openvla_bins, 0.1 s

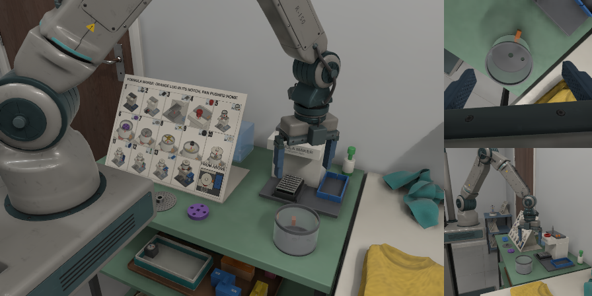R 180 43 777, 0 88 48, 95 -14 27, 110. Base. Camera 582, 0 -88 -47

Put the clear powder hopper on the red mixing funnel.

127 142 127 128 121 124 255 128 128 128
